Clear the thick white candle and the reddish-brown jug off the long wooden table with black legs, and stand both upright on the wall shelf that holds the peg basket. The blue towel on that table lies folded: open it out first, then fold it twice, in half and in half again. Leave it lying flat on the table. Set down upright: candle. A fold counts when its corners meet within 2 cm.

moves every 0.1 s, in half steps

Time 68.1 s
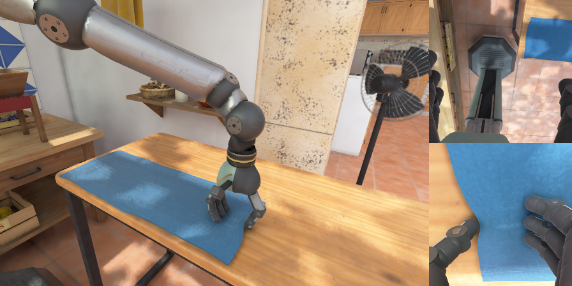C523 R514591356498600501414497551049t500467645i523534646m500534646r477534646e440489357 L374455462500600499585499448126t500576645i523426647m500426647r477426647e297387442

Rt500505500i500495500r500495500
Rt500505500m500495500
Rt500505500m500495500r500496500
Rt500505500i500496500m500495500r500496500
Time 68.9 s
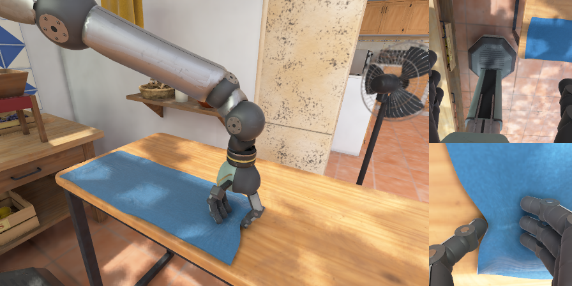C523 R514591355498600501414497551035t500476645i523530646m500529647r477529646e440489357 L374455462500600499585499448126t500576645i523426647m500426647r477426647e297387442

Rt500505500i500496500m500495500r500496500
Rt500506500i500496501m500495500r500496501
Rt500506500i500496501m500495500r500496501
Rt500506500i500495500m500495500r500496500
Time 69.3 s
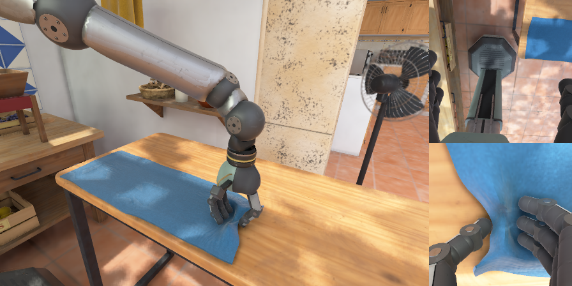C523 R514591356498600501414497551026t500482645i523528647m500525647r477526647e440489357 L374455462500600499585499448126t500576645i523426647m500426647r477426647e297387442

Rt500506500i500494500m500494500r500494500
Rt500506500i500494500m500494500
Rt500506500i500494500m500494500r500495500
Rt500506500i500494500m500494500r500495500
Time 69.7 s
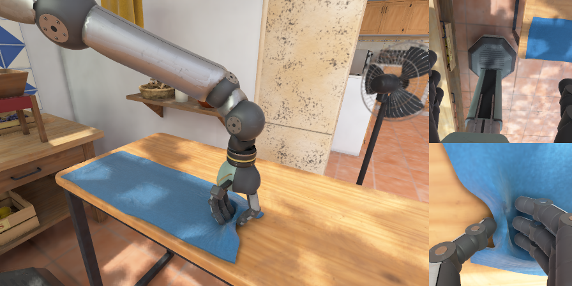C523 R514591356498600501414497551017t500487645i523524647m500521647r477523647e440489357 L374455462500600499585499448126t500576645i523426647m500426647r477426647e297387442

Rt500506500i500494500m500494500r500494500
Rt500506500i500494500m500494500
Rt500506500i500494500m500493500r500494500
Rt500506499i500493499m500493499r500494499
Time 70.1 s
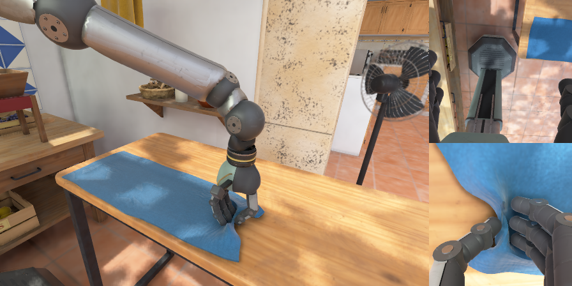C523 R514591356498600501414498551007t500493646i523520647m500517648r477517647e440489357 L374455462500600499585499448126t500576645i523426647m500426647r477426647e297387442

Rt500506499i500493499m500495499r500494500
Ri500493499m500498499r500494500
Rt500502499r500495500
Ri500493499r500494499
